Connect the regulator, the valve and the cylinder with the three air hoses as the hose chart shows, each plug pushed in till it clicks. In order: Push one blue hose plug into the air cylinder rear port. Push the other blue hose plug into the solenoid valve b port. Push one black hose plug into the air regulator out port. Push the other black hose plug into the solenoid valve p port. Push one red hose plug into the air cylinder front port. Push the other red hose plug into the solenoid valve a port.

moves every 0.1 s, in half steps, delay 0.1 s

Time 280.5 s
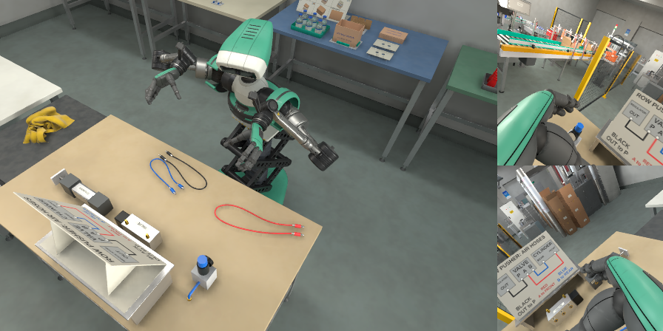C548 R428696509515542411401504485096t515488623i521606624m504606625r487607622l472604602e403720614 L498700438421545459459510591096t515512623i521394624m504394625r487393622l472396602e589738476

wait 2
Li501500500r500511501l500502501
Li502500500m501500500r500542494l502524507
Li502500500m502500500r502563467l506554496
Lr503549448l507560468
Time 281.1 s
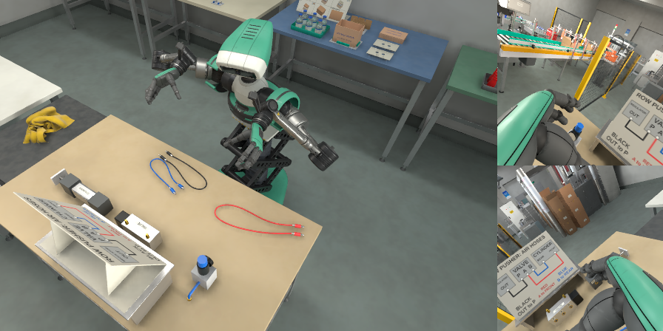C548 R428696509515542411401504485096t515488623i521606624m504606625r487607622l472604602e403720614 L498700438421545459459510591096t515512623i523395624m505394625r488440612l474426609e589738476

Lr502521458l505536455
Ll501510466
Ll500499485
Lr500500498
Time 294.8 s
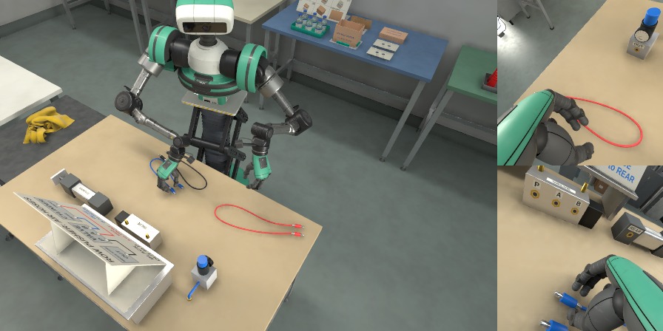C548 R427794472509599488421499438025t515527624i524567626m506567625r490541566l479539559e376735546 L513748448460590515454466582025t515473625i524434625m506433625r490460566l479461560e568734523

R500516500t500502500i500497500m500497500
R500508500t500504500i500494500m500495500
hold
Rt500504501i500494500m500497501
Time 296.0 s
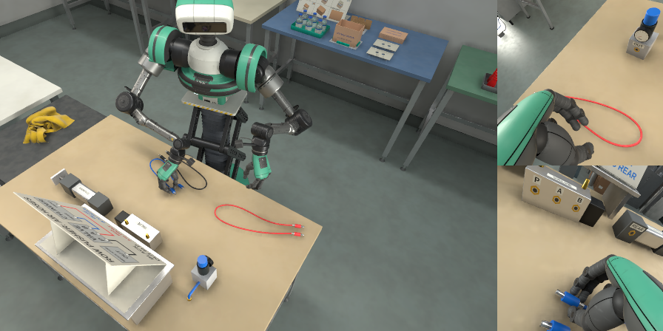C548 R427795472508599488421499438011t515531624i524558625m506556625r490541566l479539559e376736546 L513748448460590515454466582025t515473625i524434625m506433625r490460566l479461560e568734523

Rt502521493i498491497m499494496r500500497
Rt502521492i498490496m499491496l501500497
R501502503m499492497r500500497
R501490503m500492497r500500497l501501498e495492496
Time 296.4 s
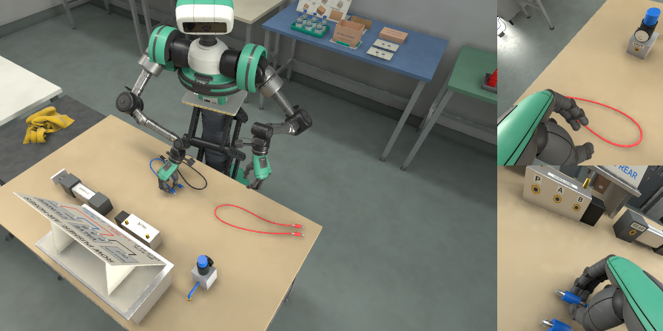C548 R427796472508599488421499438008t515534623i523558625m506556624r490540563l479539556e376736546 L513748448460590515454466582025t515473625i524434625m506433625r490460566l479461560e568734523

R499474502r500500497l500500498
R498452499500502500500t502517494i499491497m500493497r500500497l500500498
R496436500501504498500t502514496i499492498m500494498l500500498
R489418500503512497500t502515495r500501497l500501498e490478489
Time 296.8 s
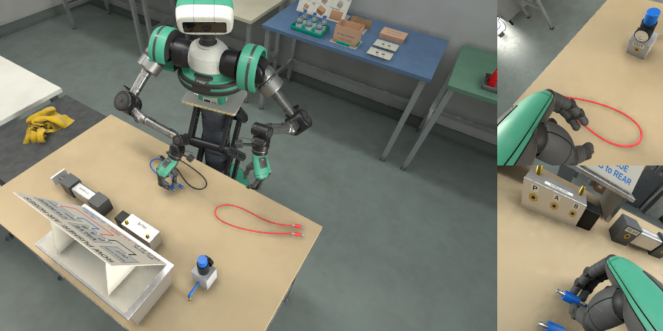C548 R426786473509599488420500439008t515534623i524558625m506557624r491540559l479540554e374733545 L513748448460590515454466582025t515473625i524434625m506433625r490460566l479461560e568734523

R479408502506524496500t502518494i498490496m499492496l500501498e492474483
R465410504508536493500t502520493i498488496m499490496e493480486
R448422507509548489500t502521492m499490495r499501499l500501499e493486492
R432450511510558487500e489488500
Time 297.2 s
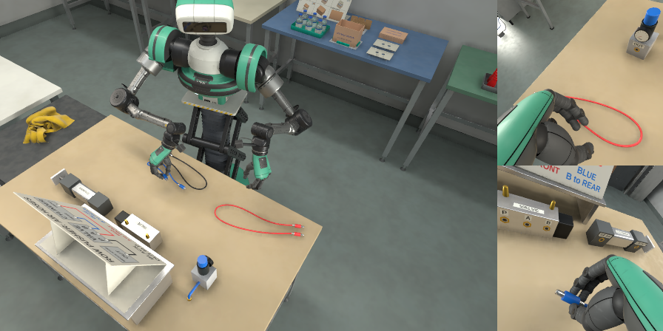C548 R419768474512599490408507462007t515534624i524557625m506557625r490541557l479541552e372729543 L513748448460590515454466582025t515473625i524434625m506433625r490460566l479461560e568734523

R422474513508564486500t503522492i497488495m499490495r499501499l500501499e471466500 L500498500
R416488515507566484500e456452504
R415492514506566483500e457458513
R414496516504566482500e466476522
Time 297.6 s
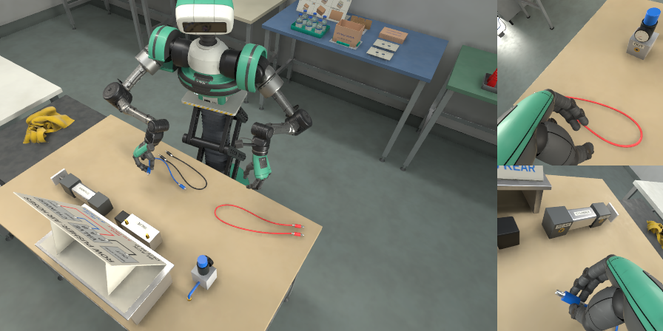C548 R402764476519597488403520510007t515534624i524557625m506556625r490542556l478542551e364721545 L513748448460590515454466582025t515473625i524434625m506433625r490460566l479461560e568734523

R416502517502566481500e468486532
R420520517501560483500t502519493i498489496m500491496r500501499e468486532
R428542514499554487500t502515495i498491497m500493497e474494532
R447562511500540491500
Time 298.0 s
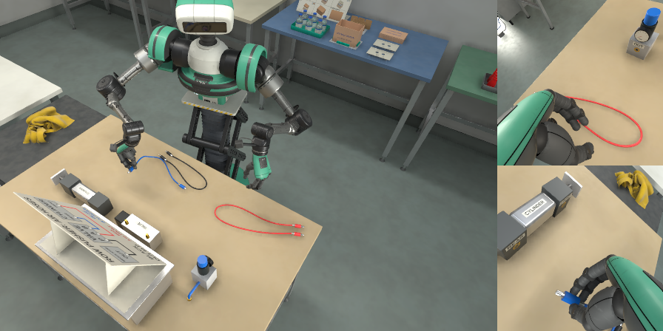C548 R385768479524595478420532551008t514534624i524558626m506557625r490543556l478542551e357719552 L513748448460590515454466582025t515473625i524434625m506433625r490460566l479461560e568734523

R465572509499526493500
R478566505498516495500t502518494i498490496m500491496
R485548504499510497500t503520493i498488496m499490496
R493524501t503522492m499489495
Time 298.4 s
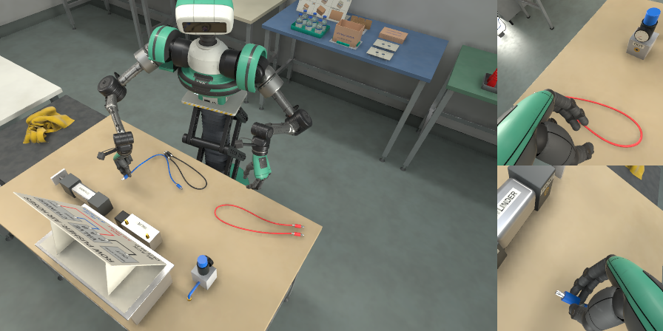C548 R379782480524593474430535562008t514534624i523557626m506556625r490543555l478542551e358723555 L513748448460590515454466582025t515473625i524434625m506433625r490460566l479461560e568734523

Rt502519493i498489496m499491496
Rt502516495i499491497m500493497
hold
hold
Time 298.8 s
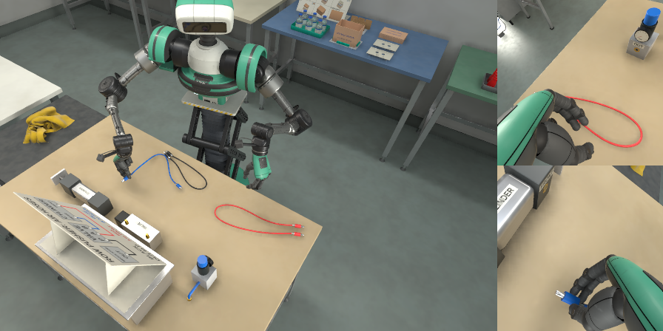C548 R379783479524594474430535563008t514534624i524557626m506556625r490543555l478542551e358723555 L513748448460590515454466582025t515473625i524434625m506433625r490460566l479461560e568734523

R489506482499496502500t502517495i498491497
R475512463497494501500
R468516448497492501500t502518494i498490496m499491496
R466514445497492503500t503521493i497488496m499490495
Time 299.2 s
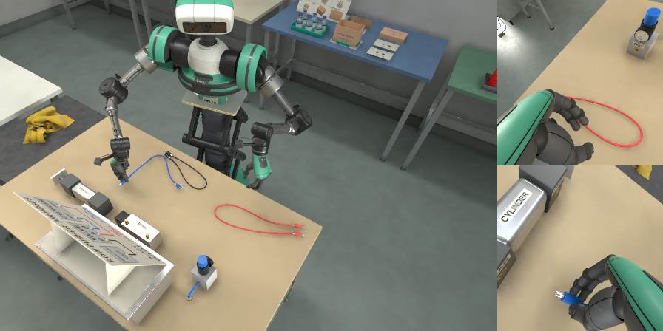C548 R374785472525593474428536559008t514534624i524557626m506556625r490543555l478542551e360723551 L513748448460590515454466582025t515473625i524434625m506433625r490460566l479461560e568734523

R468510448497492503500t503523491i497487495m499489494
R470506454t503524491m499488494
R475502463
R480500471e513486475
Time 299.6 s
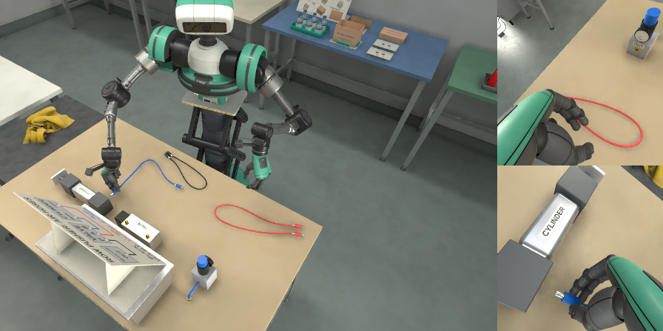C548 R368787462525593474426536556007t514534624i524557626m506556625r490543555l478542551e365722544 L513748448460590515454466582025t515473625i524434625m506433625r490460566l479461560e568734523

R486500478t503521493i498489496m500490496
R491498485t503519494i498490496m500491496
R493498490t502518494
R494498493
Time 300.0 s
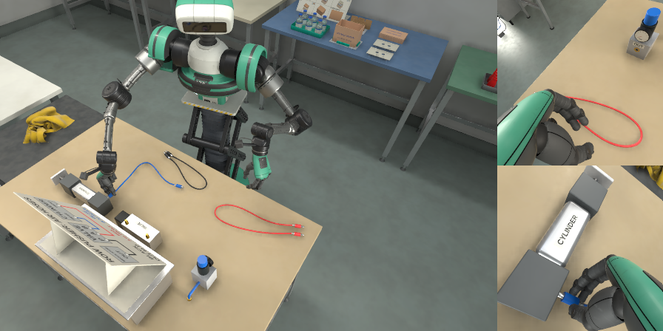C548 R366787458525593474425536556007t514534625i524556626m506556626r490543555l478542551e367720541 L513748448460590515454466582025t515473625i524434625m506433625r490460566l479461560e568734523

R496498494
R496498494
Rt503521493i498489496m499490495
Rt504523492i497488496m499489495
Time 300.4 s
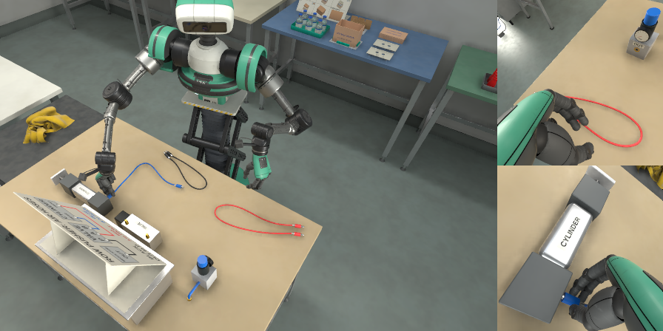C548 R365787458525593474426536556007t514534625i524556626m506556626r490543555l478542551e368720540 L513748448460590515454466582025t515473625i524434625m506433625r490460566l479461560e568734523

Rt504525490i497487495m499488494
hold
Rm500488494
R497500492
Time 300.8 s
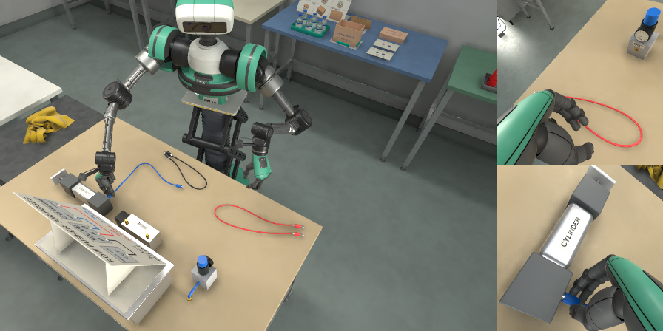C548 R365787458525593474425536556007t513534624i524556626m505556626r490543555l478542551e368720540 L513748448460590515454466582025t515473625i524434625m506433625r490460566l479461560e568734523

R497500488
R497500483
R498500484
R497498483
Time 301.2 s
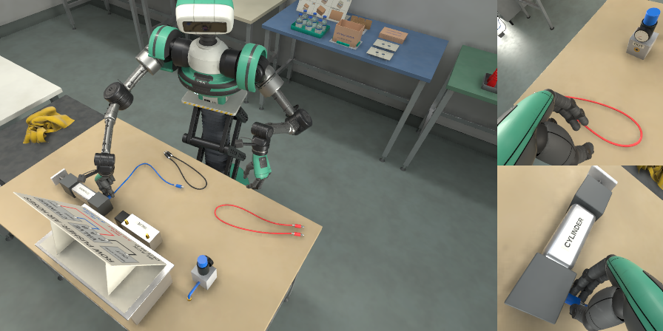C548 R365788456525593474426535557007t513535624i524557626m506556626r490543555l478542551e370720538 L513748448460590515454466582025t515473625i524434625m506433625r490460566l479461560e568734523

R496498480
R494498480
R494496480
R492494479
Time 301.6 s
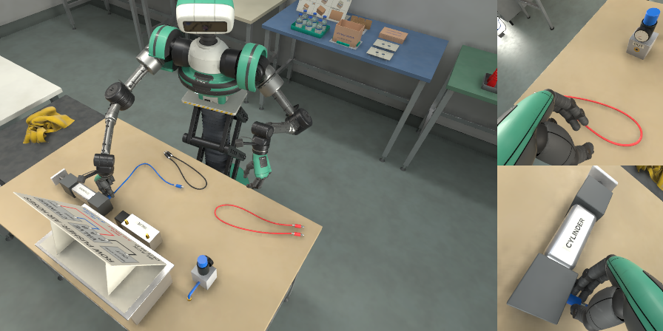C548 R365788456525594475426535557007t512535624i524557626m506557626r490543555l478542551e371719537 L513748449460590514454466582025t515473625i524434625m506433625r490460566l479461560e568734523

R492494479
R495494478
R495492476
R496494479
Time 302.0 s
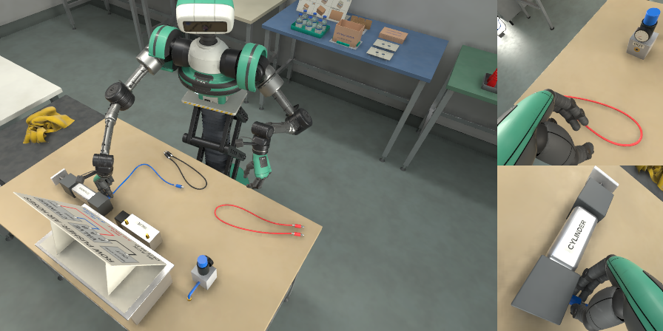C548 R364787455525594475426535557007t512535624i524558626m506557626r490543555l478542551e372719536 L513748449460590515454466582025t515473625i524434625m506433625r490460566l479461560e568734523

R496494480
R493496481
R492498483
hold
R492498483
